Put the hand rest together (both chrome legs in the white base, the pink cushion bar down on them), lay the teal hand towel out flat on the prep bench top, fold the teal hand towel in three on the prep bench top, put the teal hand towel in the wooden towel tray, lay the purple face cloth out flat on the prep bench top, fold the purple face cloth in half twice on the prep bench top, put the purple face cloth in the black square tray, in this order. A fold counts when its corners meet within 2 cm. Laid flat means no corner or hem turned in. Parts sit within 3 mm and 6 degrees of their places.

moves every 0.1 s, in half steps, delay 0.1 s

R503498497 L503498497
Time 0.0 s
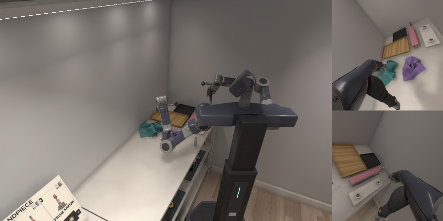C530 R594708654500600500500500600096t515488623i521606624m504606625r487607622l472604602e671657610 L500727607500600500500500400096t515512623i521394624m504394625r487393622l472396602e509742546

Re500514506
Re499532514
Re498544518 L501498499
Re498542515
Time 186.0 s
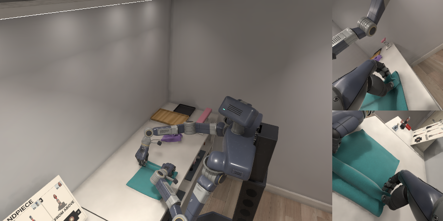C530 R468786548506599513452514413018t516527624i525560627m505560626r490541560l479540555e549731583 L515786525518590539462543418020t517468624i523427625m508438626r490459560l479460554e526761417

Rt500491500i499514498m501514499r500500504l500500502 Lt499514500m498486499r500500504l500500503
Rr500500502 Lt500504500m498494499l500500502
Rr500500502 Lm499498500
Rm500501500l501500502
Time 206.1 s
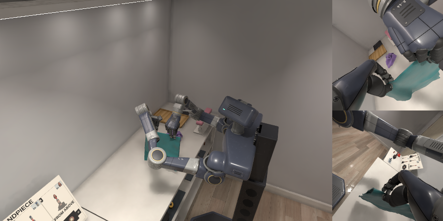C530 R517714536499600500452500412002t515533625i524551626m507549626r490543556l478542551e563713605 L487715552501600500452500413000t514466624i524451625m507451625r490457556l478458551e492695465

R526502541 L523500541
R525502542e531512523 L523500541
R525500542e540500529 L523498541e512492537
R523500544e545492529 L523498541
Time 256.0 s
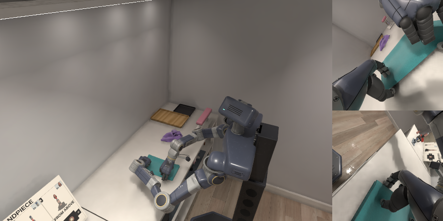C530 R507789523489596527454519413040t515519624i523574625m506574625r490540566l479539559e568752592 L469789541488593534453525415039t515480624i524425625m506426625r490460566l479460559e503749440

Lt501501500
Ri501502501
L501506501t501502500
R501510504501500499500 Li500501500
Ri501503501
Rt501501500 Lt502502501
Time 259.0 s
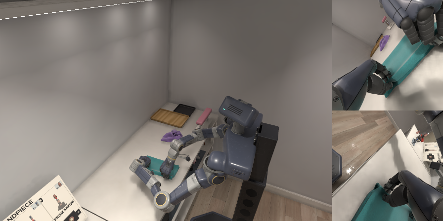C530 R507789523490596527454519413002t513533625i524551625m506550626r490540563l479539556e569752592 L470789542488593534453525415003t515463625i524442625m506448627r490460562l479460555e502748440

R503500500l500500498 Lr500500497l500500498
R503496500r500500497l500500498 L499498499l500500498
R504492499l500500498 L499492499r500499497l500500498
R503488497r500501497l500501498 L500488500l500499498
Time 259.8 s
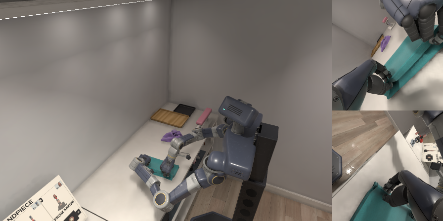C530 R508786523490596527454519413002t513533625i524551625m506550626r490541557l479541551e568751592 L469785542488593534453524415002t515463625i524443625m506448627r490458557l478458551e502747440

R503488500 L503488500r500499499
R501492499r500501499 L503492500
Rr500502499 L503496500
Lr500499500
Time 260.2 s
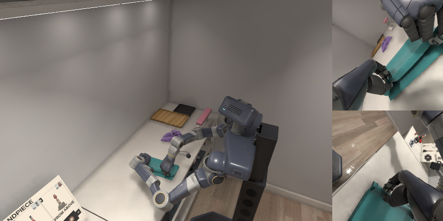C530 R508784524490596527454519413002t513533625i524551625m506550626r490542556l478541551e567750592 L470783542488593534453524415002t515463625i524443625m506448627r490458556l478458551e501746440

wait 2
R503500500499500501500 L503500500497500500500
R503500500496500501500 L504502499496500501500
R503504500494498503500 L503504500494498503500
R503506500493498504500 L503506500490498504500
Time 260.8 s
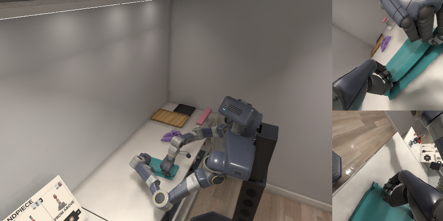C530 R508784524489596525454517413002t513533625i524551625m506550626r490543556l478542551e568751592 L470784542488594531453522415002t515463625i524443625m506448627r490457556l478458551e501745440

R503508500491498502500 L503508500486498505500
R501508501489498502500 L503510503484496503500
R501508501490498504500 L503510503486496502500
R501508499493498504500 L501508501487496504500
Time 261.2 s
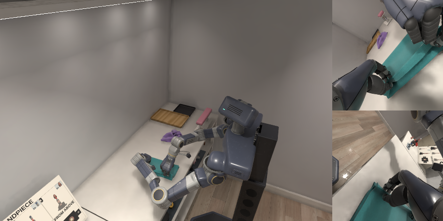C530 R507786523487598518455510411002t514534625i524551625m506550626r490543556l478542551e572754593 L470786542484596521455512412002t515463625i524443625m506448627r490457556l478458551e499742441

R501506499494498503500 L501504501491498502500e491484508
R503502500496498501500 L501500501496498501500
R503500500 L501500499
hold
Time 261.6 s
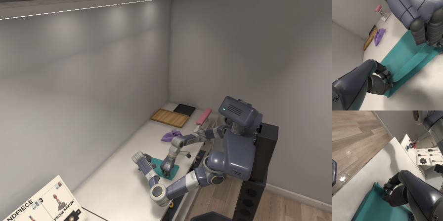C530 R507787523485598514457506410002t514534625i524551625m506551626r490543556l478542551e575756594 L470787542483597515456506410002t515463625i524443625m506448627r490457556l478458551e497739443

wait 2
R499500496t502511497i499498499m500497498r500500501 L499500496t501491497i500501499m500504497r500500501l500500501
R495502488t501494500i501515502m501514501r500499502l500499501 L495502488t500508501i501487502m501487501r500501502
R494502484t501475500i501532501m501528500r500499505l501498505 L494500484t500528500i500471501m501469500r500501505l500501504
R492500483t501468499i500532500m500537499r500498505l501498508 L494500484t500535500i499473501m500467500r500502505l501502505
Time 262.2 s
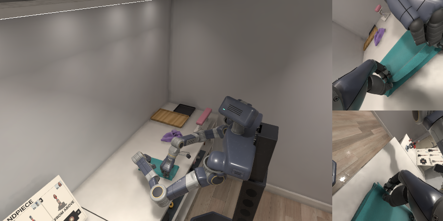C530 R507787522485598514457506410004t514534625i524554626m506554626r490543557l478541551e574756593 L469787541483597515456506410005t515463625i524440625m506445626r490457557l478458552e497739442

R494498487t500474499i499523498r500499504 L495498486i499473498m500476499l500502504
R498496491i499513498m499515499 L496496490i499484497m500487498r500500502
R500492494t500496500r500500502 L499492496t500504499i500494499r500500502l500500502
R503486497r500500502l500500501 L500488497i500502500m500497499r500500502
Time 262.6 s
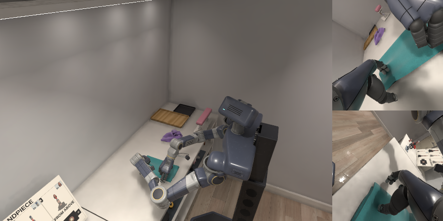C530 R505787519485598514457506410070t515503624i524588626m506590625r490541562l479539559e572756591 L467787538483597516456507410073t515497625i523407625m507412626r490459562l478460556e498740440

R506478503r500500502e494486508 L504478502r500500502
R508472509r500500502 L508470509r500500502l500500501
R512472519 L510468518
R516476526r500499501 L514472525
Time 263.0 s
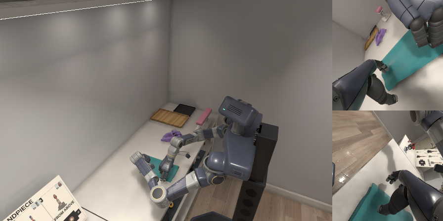C530 R506783519485598514457506410074t515502625i524591625m506591626r490541565l479539560e571754592 L467783538483597515456507410074t515498624i523408625m507409625r490459564l478460558e497738440

R517482528r500499501 L516480526r500501501l501501501e489482518
R514488525 L514486525
R509494513 L509492513
hold
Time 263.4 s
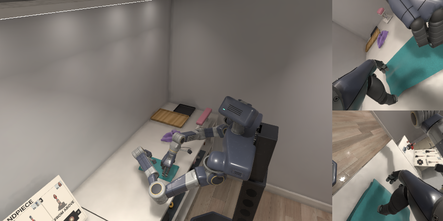C530 R509779525485598514457506410074t515502625i524591625m506591626r490540566l479539560e574753596 L470778544483597515456506410074t515498624i523409625m507409625r490460566l479461559e495734444

hold
hold
R501500499500502497500t500503500i500495500m500496500 L503502503497500500500
R500502497502502496500t500511500i500487500m500488500 L504504507496500498500
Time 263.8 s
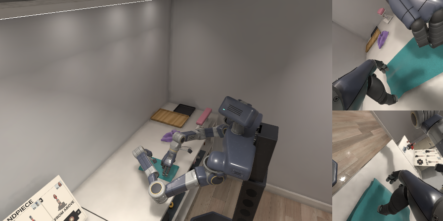C530 R509779526485598514457506410074t515502625i524591625m506591626r490540566l479539560e574753596 L470778544483597515456506410074t515498624i523409625m507409625r490460566l479461559e495734444

R500508492505502490500t500511500i500487500 L504510513494500497500
R499512484506502486500t500511500i500489500m500488500 L501514516492500494500
R498516480508502482500t500509499i500495500m500494499 L500518518489500491500
R498520480507504481500t500502500i500497500m500495500 L502522520488498489500
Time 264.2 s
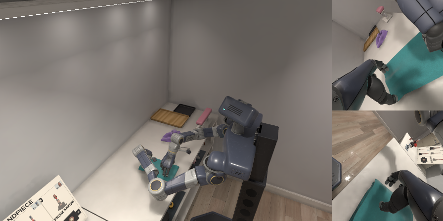C530 R509781524492598517456512411050t515513625i524577625m506579626r490540566l479539560e570751594 L470781546486598511456503410074t515498624i523409625m507409625r490460566l479461559e494733449

R499524484505502488500t500503500 L502524517
R502526490t500501500i500499500m500498500 L504522513499500499500
R503526494t500507499i500496500m500496499r500500498l500500498 L504520507
R501522499t500501500i500499500m500499500r499500500l500500499 L503516506500500500500
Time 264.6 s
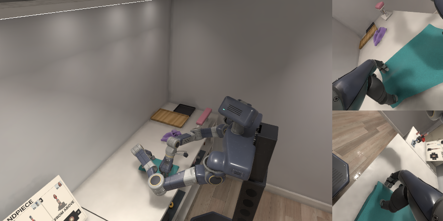C530 R509786521502598521456519412041t515518624i524574625m506574626r490540566l479539560e565751590 L471786550491599505457501410074t515498624i523409625m507409625r490460566l479461559e494734456

R501516499i500501500m500501500r500500501l500500501 L500510503
R501508499r500500501l500500501 L501506501
Rt500499500 L503504500
Rm501502500 Li501500500
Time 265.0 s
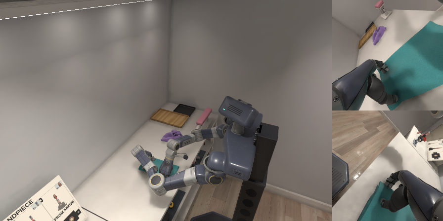C530 R509790520502598520456519412038t515520624i524573625m506573625r490540566l479539560e566752589 L471788551491599505457501410074t515498624i523409625m507409625r490460566l479461559e495735457

hold
Ri500502501m501503501
hold
Rt500502500i500499500m500500501 Lm499499500
Rt500505500i500494500m500496500 Li500500501
Rm500495500
R503500503t500504500i500495500m500495500
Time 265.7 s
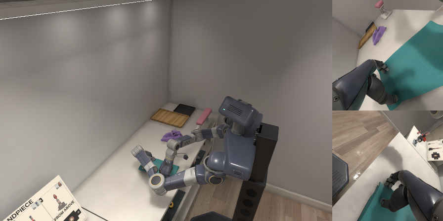C530 R508790520502598520456519412034t515522624i524571626m507571625r490540566l479539560e566752589 L471789551491599505457501410074t515498624i524409626m506409625r490460566l479461559e495735457

Rt500504500i500494500m500496500 Lt499500500
R503498503t500504500i500494500m500495500 Lm500500501
R504498504t500504500i500494500m500495500 Li501499500
R504498504t500505500i500494500m500495500
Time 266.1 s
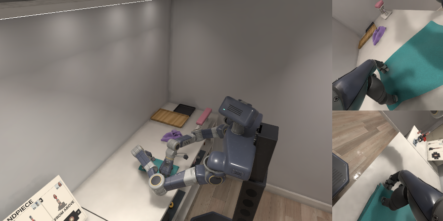C530 R509789521502598521456519412024t515525624i524564626m507566625r490540566l479539560e567752590 L471789551491599506457501410074t515498624i524409626m506409625r490460566l479461559e495735457

R504498504t500505500i500494500m500495500
R504498504t500505500i500493499m500495500
R504498504t500505500i500493499m500495500 Lt500500501i500499499
R504498504t500506500i500493500m500495500 Lm499499500
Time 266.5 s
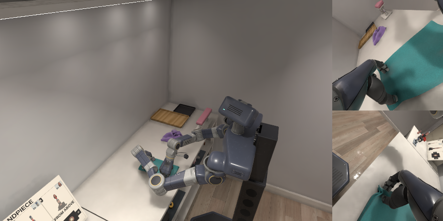C530 R509789522502598521456519412014t515530625i524557626m507560625r490540566l479539560e567752590 L471789551491599506457501410074t515498624i524409626m506409626r490460566l479461559e495735457

R503498503t500506500m500495500e500494506
R503498503t501507500i499493499m500495500 Lt500502500
R501498504t501508499i499492498m500494500 Lt500498500i500502501m500502500
R503500503t501509499m500494500 Lt500493500i500505500m500504499r500500497l500500498
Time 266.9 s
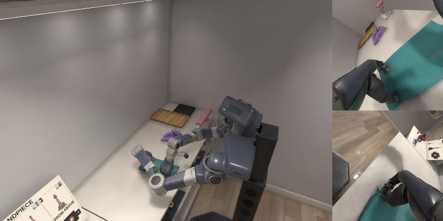C530 R510789523502598521456519412005t514534626i525553626m507555626r490540566l479539560e568752591 L471789551491599505457501410074t515498625i523409625m506409626r490460566l479461559e495735457

R504498502t501505499m499493499 Lt500490500i500506500m500505499l501500497
R504498502t501509498m499496498 Lm500505499r500500497
Rt502514496i497493497m499493496r500500498l500500498 Li500505500m500504500r500500497l501499497
R503500500t502519495i497491497m499492496r500500497l501500497 Lt500498499m500504500r500500497
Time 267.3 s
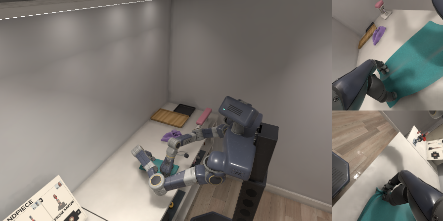C530 R510789523502598521456519412003t514533626i525550626m507552627r490540566l479539560e568752592 L471789551491599505457501410062t516490625i523413625m506413625r490460563l479461557e495735457

Rm499492496r500500497 Lt500500499i500504500r500500497l500500498
Rt502518495r500500497l501501497 Li500504500m500503500r500499498l499499499
Rm499491495r500500497 Lt499500500i500504500r500499500
Rr500500497l500500498 Ll500500501
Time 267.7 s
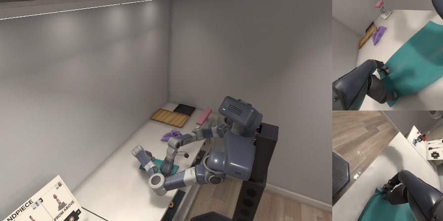C530 R510789523502598521456519412002t514535626i526550626m507553627r490540562l479540556e568752592 L471789551491599506457501410058t516490624i523416625m506417625r490459560l479460554e495735457

R501498499r500500497l500500498 Lm500502500r500500502l501501502
R501494501499500501500l500500498 Lr500500503l501501503
R503490503494500503500r500501497l500501498 Ll500500502
R504486504493500504500l500501498
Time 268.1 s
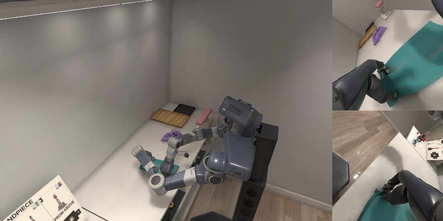C530 R510788523501598520456518412002t514535626i526550626m507553627r490540559l479540553e568752592 L471789551491599506457501410057t515490624i523417625m506418625r490459562l479461556e495735457

R503480506493500504500 Lr500500501l500500501
R503478506493500504500r500501499l500501499
R503480506493498504500l500501499
R501482504491498502500r500501499 Lr500500501l500500501
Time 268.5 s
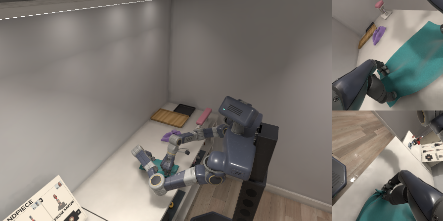C530 R510784524498599514456512411002t514535626i526550626m507553627r490541557l478541552e571753594 L471789551491599506457501410057t515490624i523418625m506418625r490459564l479461558e495735457

R500486503494500503500r500501499
R501492501496500501500
R501496501r499501499
hold
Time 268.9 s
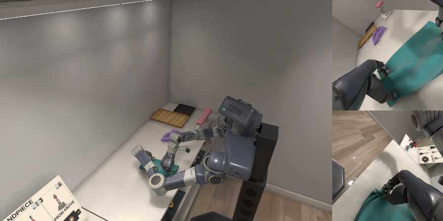C530 R510781525497600509456507410002t514535626i526550626m507553627r490542556l478542551e573753595 L471789551491599506457501410057t515490624i523418625m506418625r490459564l479461558e495735457

hold
hold
R503502497
R503506497
R503510497
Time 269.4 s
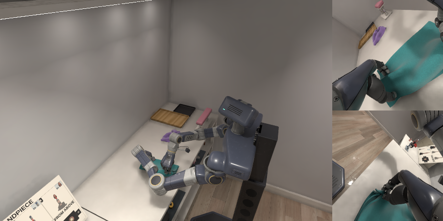C530 R510782525497599510456507410002t514535626i526550626m507553627r490543556l478542551e573753595 L471789551491599506457501410057t515490624i523418625m506418625r490459564l479461558e495735457

R504516499
R504518499
R503518497
R501512499
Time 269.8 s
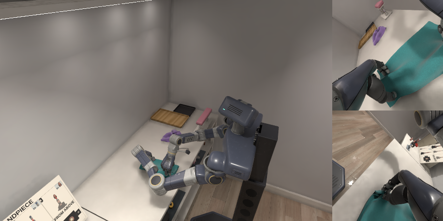C530 R510785524497600510456507410002t514535626i526550626m507553627r490543556l478542551e574755594 L471789551491599506457501410057t515490624i523418625m506418625r490459564l479461558e495735457

R503508500
hold
hold
hold
R500498497t502515495i497494498m499493496r500500501l500500501
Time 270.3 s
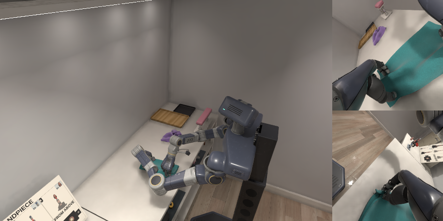C530 R511787524497599510456507410002t514535626i526550626m507553627r490543556l478542551e575756594 L471789551491599506457501410057t515490624i523418625m506418625r490459564l479461558e495735457

R499498493t501503498i500507501m500504498r501498503
R496498490t501489499i499518501m500517499r500498506l501499504
R495496488t501484499i501522500m500520499r500498509l501498505
R498494491t501483499i499519498m499517499
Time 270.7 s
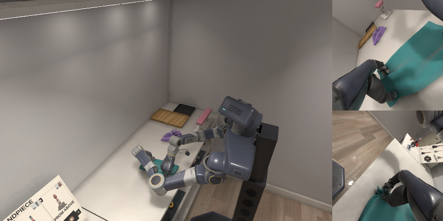C530 R510787523497599510456507410015t515531625i525560628m507563626r490541560l478541554e574756593 L471789551491599506457501410057t515490624i523418625m506418625r490459564l479461558e495735457

R497492494t500491499m499508499
R499488496t500498500i499504499m500502500l500500502
R502484496
R502484496l500500502e493488504
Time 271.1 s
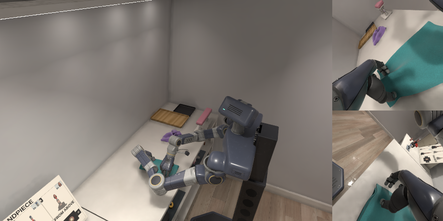C530 R509785522497599510456507410041t515519624i524575625m506575625r490540566l479540557e572755592 L471789551491599506457501410057t515490624i523418625m506418625r490459564l479461558e495735457

R500488500
R501494501
Rl500499501
hold
hold
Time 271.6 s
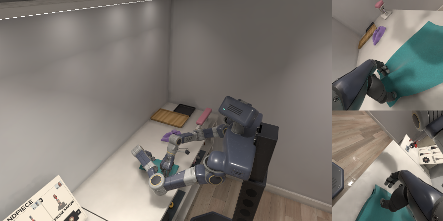C530 R509783521497599510456507410040t515519625i524574625m507574625r490540566l478539559e571753593 L471789551491599506457501410057t515490624i523418625m506418625r490459564l479461558e495735457

R500500500503500500500 L500500497t500496500i500504500m500502500
R499500501506500497500 L502498496t500491500i500506500m500505500r500500498l500500498
R497500503507502493500 L503494497t500489499i500507500m500506500r500500497
R494500503512502489500 L504492499t500490499i500507500m500506500l501500497
R494500503516502488500 L503488500t500491498i500507499m500506499r500500497
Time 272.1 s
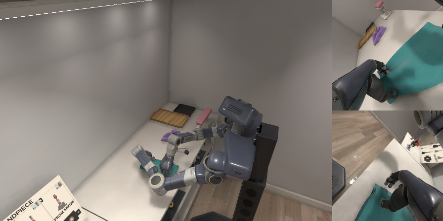C530 R509783522500599513456512411040t515519625i524574625m507574625r490540566l478539560e569752592 L471788551491599505457501410046t515483624i523422625m506422625r490459563l479461557e495735457

R491502502518502487500 L501486499t500493499i500507499m500506499l501499498
R491504502519502485500 L501486499t500494499i500506499m500506499r499500497l500500498
R493502504519502485500 L503486497i500504500m500504500l500500498
R496504504515502489500 L503486492504500496500t500499500r500499497l500500498
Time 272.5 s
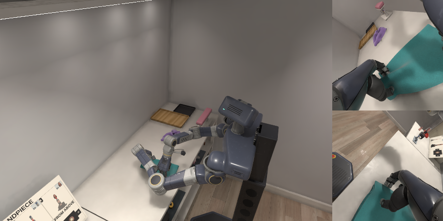C530 R507783523510596526457528414040t515519625i524574625m507574625r490540566l478539560e560745589 L471786551491599505457501410029t515474623i523430624m506429624r490459560l479460554e494734456

R497506503510502493500 L504486483507502493500t500502501l500499499
R500506503504500496500 L504492475510502491500m500500501r500499500e503510473
R503508503 L504496469515502487500t500502501r500500502l500500502
R503508503 L503496468516502485500t500507501i500494501m500494501r500501505l500501504
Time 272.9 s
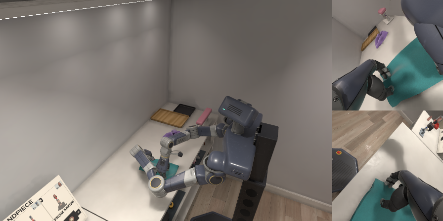C530 R506785524517593534458538417040t515519625i524574625m507574625r490540566l478539560e556743586 L471783547496599510456507410028t515474623i523432625m506431624r490458557l479459552e495735452

R501508501 L502496469515504487500
R501510501 L503496470515504487500
R501510501 L501494472515502487500r500500502l500500502
R504508502 L503496473512502486500r500500502
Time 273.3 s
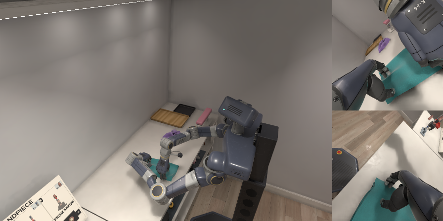C530 R506787525517593533458537417040t515519625i524574625m507574625r490540566l478539560e557744586 L472782541507597522456523413039t515480624i523426625m506426625r490459562l479461556e498741445

R504506502e501496504 L504498478509502489500l500500502
L502498485507502493500r500500502l500500502
R503504503 L502498490504500496500r500500502
Ri499501501
